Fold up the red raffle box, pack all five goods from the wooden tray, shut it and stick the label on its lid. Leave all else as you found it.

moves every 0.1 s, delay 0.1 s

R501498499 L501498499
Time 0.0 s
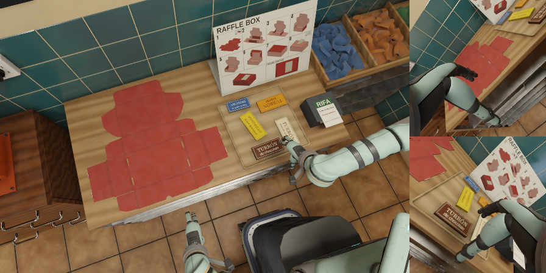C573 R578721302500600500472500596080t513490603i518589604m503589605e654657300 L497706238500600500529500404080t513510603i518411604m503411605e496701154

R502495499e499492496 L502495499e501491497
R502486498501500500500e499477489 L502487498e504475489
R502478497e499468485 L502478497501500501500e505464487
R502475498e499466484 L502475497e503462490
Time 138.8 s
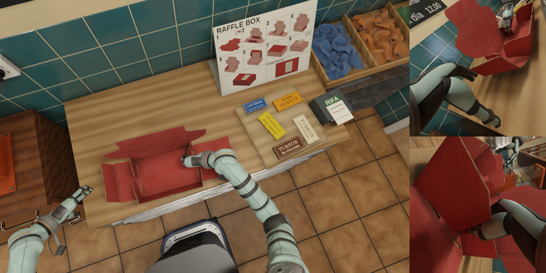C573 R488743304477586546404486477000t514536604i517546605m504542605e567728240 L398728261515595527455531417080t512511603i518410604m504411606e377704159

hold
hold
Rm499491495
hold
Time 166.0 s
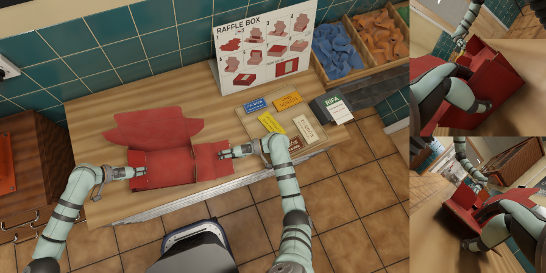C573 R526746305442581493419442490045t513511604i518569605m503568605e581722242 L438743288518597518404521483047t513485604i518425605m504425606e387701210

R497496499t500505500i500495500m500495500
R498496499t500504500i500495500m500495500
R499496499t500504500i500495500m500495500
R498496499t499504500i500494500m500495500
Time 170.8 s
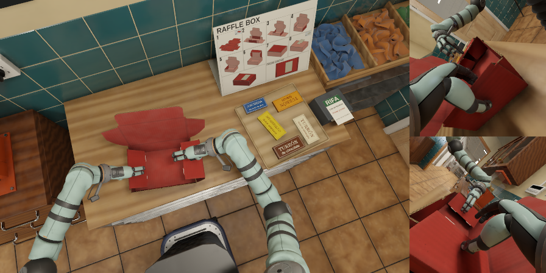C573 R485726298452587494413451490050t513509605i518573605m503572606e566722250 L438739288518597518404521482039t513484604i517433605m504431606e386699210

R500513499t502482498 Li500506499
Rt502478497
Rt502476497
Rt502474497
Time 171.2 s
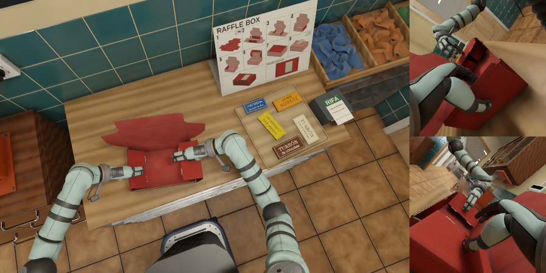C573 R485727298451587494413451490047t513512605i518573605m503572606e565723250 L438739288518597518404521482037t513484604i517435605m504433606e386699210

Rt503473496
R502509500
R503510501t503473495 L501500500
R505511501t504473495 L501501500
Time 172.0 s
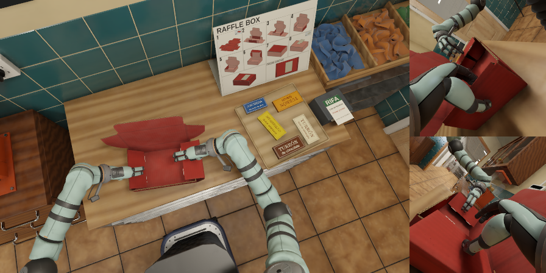C573 R486727299451587494413451490049t513510603i518573605m503572606e566723249 L437740288518597518404521482036t513483604i517436605m504433606e387700210

R503513500t506479497
hold
Rt506477498
Rt504477499
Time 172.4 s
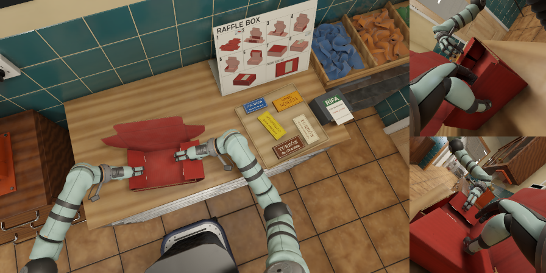C573 R486728299451587494413451490046t514513601i518573605m503572606e566723249 L438740288518597517404521482036t513484604i517436605m504433606e387700210

Rt503477499 L501499501t500495499i500502500
R501510499 L499502503501500500500t500498500i500501500
R502511499t502477499 L497505506502501501500t500501500i500499500m500499500
R502511500 L496507507502501501500t500502500i500499500m500498500
R502511500 L495507506502500500500t500503500i500498500m500497500
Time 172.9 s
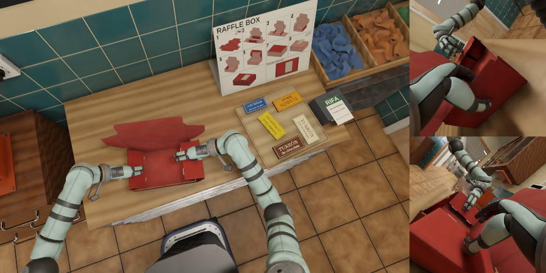C573 R487728299451587494414451490046t513514601i518573605m503572606e566723249 L436742290518597519404521484037t513484604i518435605m504433606e388700211

R502511500t502476499 L495506505t500504500i500498500m500497500
L496504505t500505500i500497500m500496500
L498502504m500498500
Lt500502500
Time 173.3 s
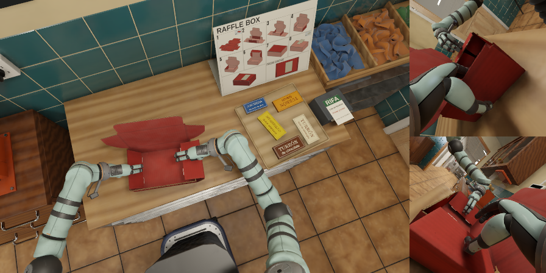C573 R487729299451587494414451490045t514515601i518573605m503572606e566723249 L435744291518596520404522484044t513487604i518431605m504430606e389701211

Li499501500
hold
Lt501493500i500500501m500506499
Lt502481500m499513500
Lt501483501i500510500
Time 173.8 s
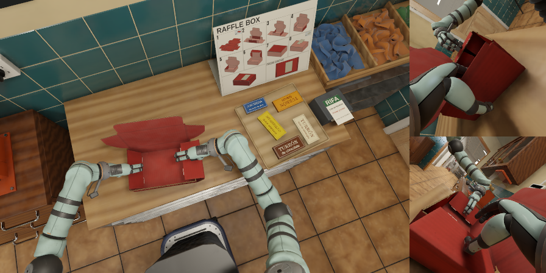C573 R487729299451587494413451490045t514515600i518573605m503572606e566723249 L434745292518596521404521484044t514486604i517429605m504430606e389701212

Lt501484500i501510502m498511501
Li501511501m499512500
Lt501485497i502510501m499513499
Lt502478494i502514499m500515497
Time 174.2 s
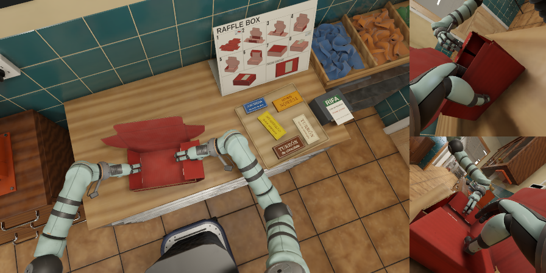C573 R487729299451587494413451490045t514515600i518573605m503572606e566723249 L434744292518596521404521484023t514473606i519437607m502438608e389701212

Lt502473490i501516497
Lt501472489i499519495
hold
Lt500473489
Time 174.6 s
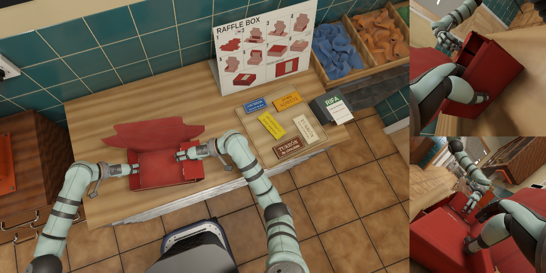C573 R487729299451587494413451490045t514514600i518573605m503572606e566723249 L434745292517596520404521484015t514470606i521442607m501442608e389701212

L503499501500500500500
hold
L503498501
L503499501501500500500t497498499i498511497m501507498
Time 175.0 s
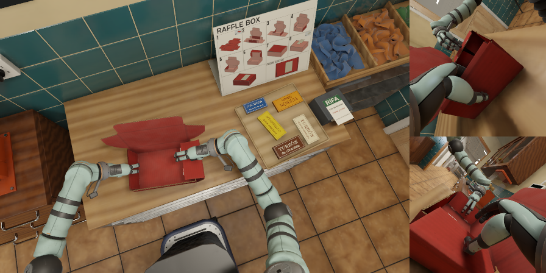C573 R487729299451587494413451490045t514514600i518573605m503572606e566723249 L434745292517596520404520484014t514469606i521443607m501442608e389701212

L502502502506499501500t499499499i500504499m500502499
L501506503510498501500t500501500i500499500m500499500
L500509503507499501500i500498500m500498500
L500510502
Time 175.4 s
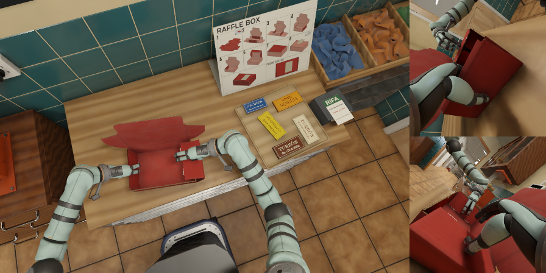C573 R487729299451587494414451490045t513515600i518573605m503572606e566723249 L434746293515594530404521484019t513473606i521441607m501441608e389703209

L500509501
L500510501
L499512501t501497499
L499513500t501496499i500502500
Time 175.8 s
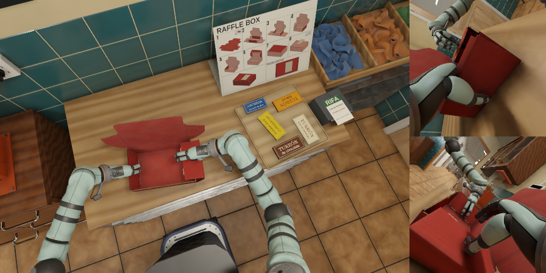C573 R487729299451587495414451490045t512515600i518573605m503572606e566723249 L434748293515594530404521484021t513474606i521440607m501440608e390704209

L499514501t501495499
Lt502495499i500502500m500502500
Lt502494499m500501500
Lt502493499
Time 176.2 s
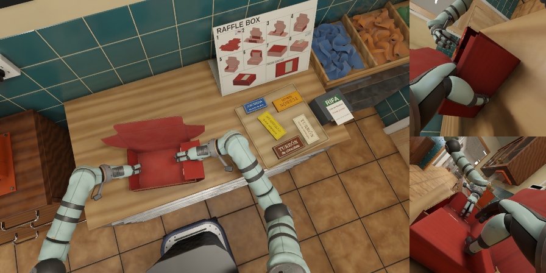C573 R487729299451587495414450490045t512515600i518573605m503572606e566723249 L434748293515594529403520483020t513474606i521441607m501441608e390704209

L498512501
Lt503492499
Lt503492498
L498511501t503494498i500499500m500497500
L498506501t503502497i499495498m500494498
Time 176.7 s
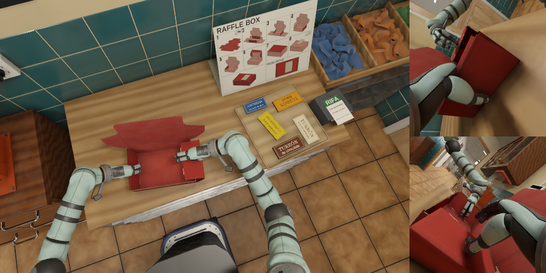C573 R487729299451587495414450490045t512515600i518573605m503572606e566723249 L434748293514595529403520483020t513474606i521441607m501441608e390704209

L498500501t502508497i498490498m501490497
L499495500500501498500t501516497i498486497m502489497
L500491499498501498500t499519499i497484497m502490499
R501511499 L502490500496501498500t498513501i497488498
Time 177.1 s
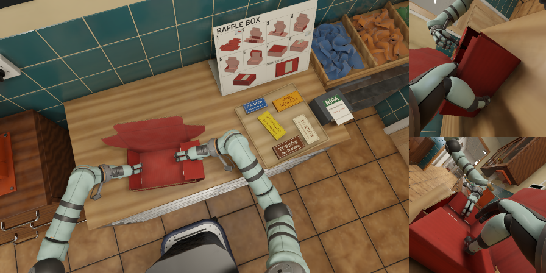C573 R487729299451587494414451490045t514515600i518573605m503572606e566723249 L434747293515595529403520484036t515480603i520431605m502431606e389704209

R502512499 L503491500496501499500i498496500m501497500
R502513499 Li500504501
R502514499 Li501508502
R502515499 Lm501502499
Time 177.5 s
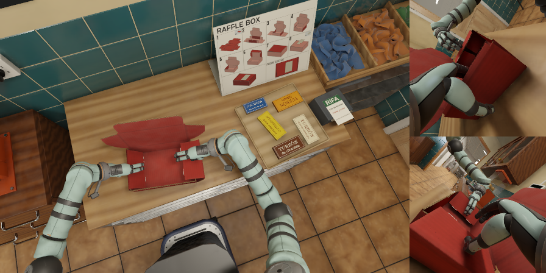C573 R487729299451587494413451490044t514515600i518573605m503572606e566723249 L434744292516596524403520484057t513493604i517422604m503424605e389702211

R502515500 Li500506501
L501499501m500503500
Li500505500m500503500
Li500505500
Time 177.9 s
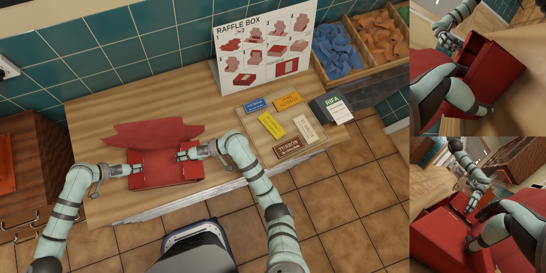C573 R487729299452587494413451490043t513517600i518573605m503572606e567723249 L434744292516596524404521484054t513493604i518427605m504426605e389702211

Li500505500
hold
Li500504500
R500514500
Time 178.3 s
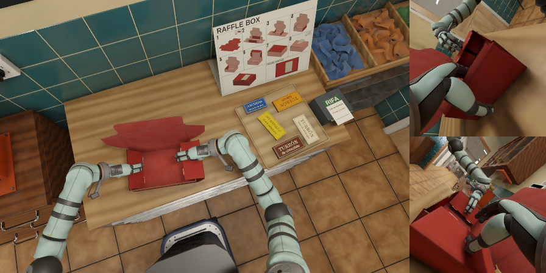C573 R487729299452587494413451490043t514517600i518573605m503572606e567723249 L435744292516596524403521484052t513493604i518429605m504428605e389702211

R497513499
R494513499
R492512499
R490513498
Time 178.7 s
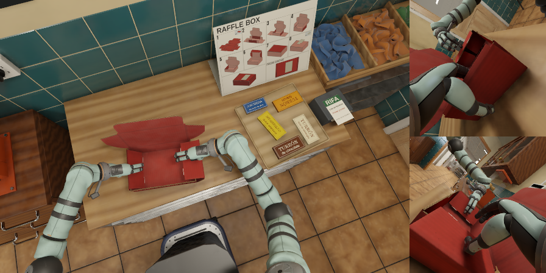C573 R487729299452587495413452490045t514514600i518573605m503572606e566723249 L435744292516596524403520484051t513493604i518430605m504428605e389702211

R489513498
R489514497e488509491
Li500501500
hold
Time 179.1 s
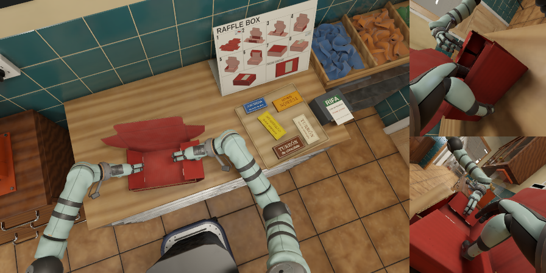C573 R484728299453588495413452490054t513505599i518573605m503572606e564723250 L435744292516596524403520484051t513493604i518430605m504428605e389702211

hold
hold
R498516499 L497502502501500502500i500501500
R501515499 L496503502503500504500i500501500
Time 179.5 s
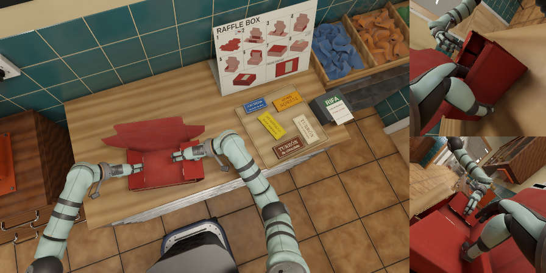C573 R484728298453588495412453490055t513505599i518573605m503572606e564723250 L435744292516596524403520484051t513493604i518430605m504428605e389702211

R503514500 L497503502504500505500i501500500
R504513500 L499503502503499504500i500501500
L500502501502499503500i500501500
R501512499 Li499501500
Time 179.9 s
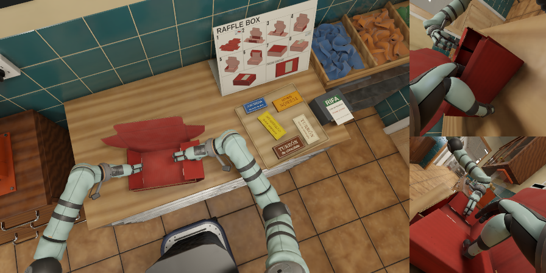C573 R486728299452588494413452490049t514510600i518573605m503572606e565723249 L434745293509595529402515484051t513493604i518429605m504428605e388702210

Rt502480500
hold
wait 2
R500511499 Lt501487500i501500500m500513500
Lt501481501m499509503
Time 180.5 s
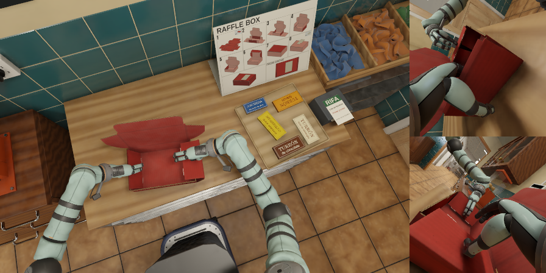C573 R486728299452587494413451490049t513511600i518573605m503572606e565723249 L434745293509595530402514484051t513493604i517429605m504428605e388702209

Lt501481501i500513500m499511502
Lt502484500i501509502m498511501
Li501510501m499513499
Lt501494499i500511500m499515497
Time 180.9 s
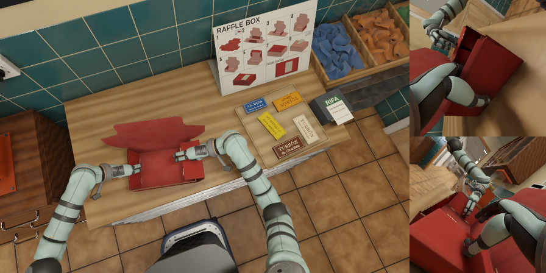C573 R486728299452587494413451490048t513511600i518573605m503572606e565723249 L434745293509595530402514484023t514474606i518437606m503438608e388702210

Lt501492498i499514498m501516495
Lt501487496i499514498
Lt500485495i499515496
Lt500483494i499516495
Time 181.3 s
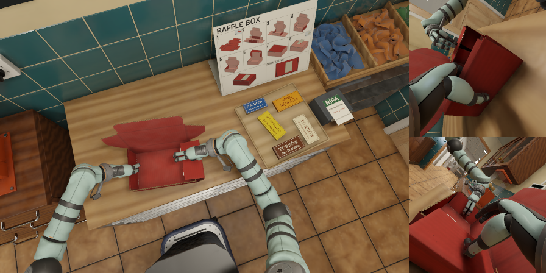C573 R486728299452587494413451490048t513511600i518573605m503572606e565723249 L434746293509595530402514484011t515471605i518447606m502447607e388702210

Lt500481493i499516494
Lt500479492
hold
hold
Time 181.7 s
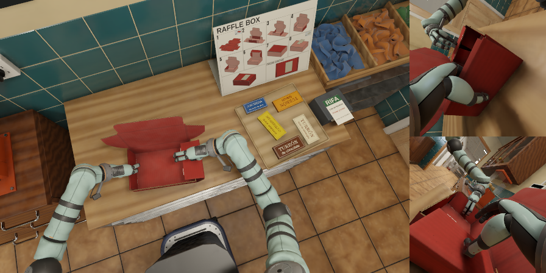C573 R486728299452587494413451490048t513511600i518573605m503572606e565723249 L434746293508595530402514484008t514470605i519450606m502449607e388702210

L501503500500500496500t498497499i498511496m501507497
L500507500501500493500t499499500i499504499m500502499
L500510500501500495500t501500500i500499500m500499500
L500513500t501500499i501498500m500498500
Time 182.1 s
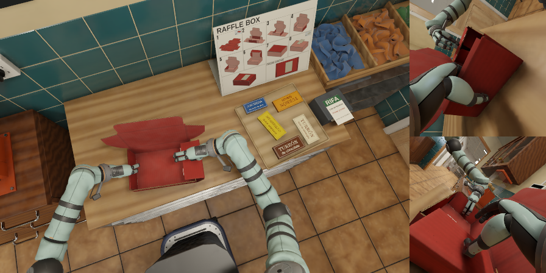C573 R486728299452587494413451490048t513511600i518573605m503572606e565723249 L434747293514594531403520484010t512472606i519450606m502449606e390705209

L500512500t502499499m500498500
L499513500i500499500
L498512501
Lt502496500
